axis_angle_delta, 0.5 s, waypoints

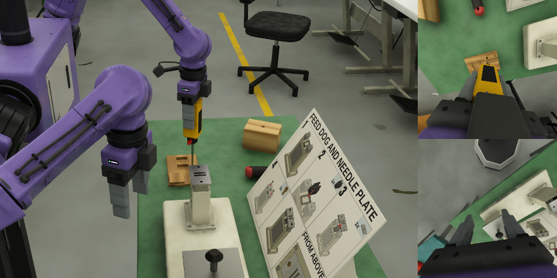R 319 -329 272, 0 0 -100, 36 93 0, 62. L 428 117 186, 0 0 -100, -35 -94 0, 46. Base. Camera 424 -1017 812, 4 85 -52, 100 -3 2

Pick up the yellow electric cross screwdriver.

right position: 0.0 0.0 0.0
left position: 0.0 0.0 -0.3; gripper: 3.7
